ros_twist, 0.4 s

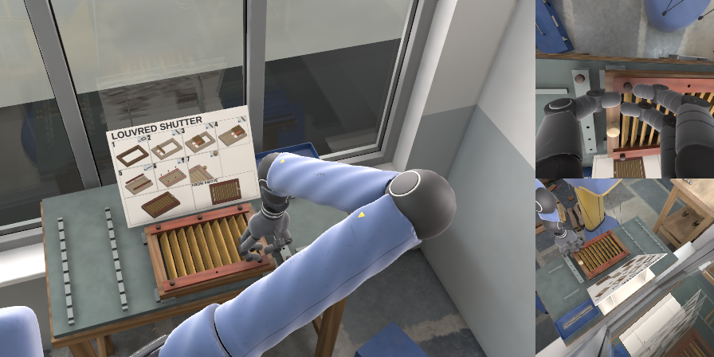R 336 -677 85, 5 12 -99, 33 93 13, 7, tips 0 -17 159, 15 21 161, -15 4 157. Base. Camera -363 -110 1386, 52 -43 -74, -61 -79 3

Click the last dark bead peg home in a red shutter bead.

twist: {linear: {x: -0.068, y: -0.145, z: 0.005}, angular: {x: 0.02, y: -0.01, z: 0.00}}
gripper: {position: 0.028}
thumb: {thumb_x: 0.000, thumb_y: -0.010, thumb_z: -0.001}
index: {index_x: 0.000, index_y: -0.002, index_z: -0.002}
middle: {middle_x: 0.000, middle_y: 0.027, middle_z: 0.003}
cmd_vel: {linear: {x: 0.000, y: 0.000}, angular: {z: 0.000}}
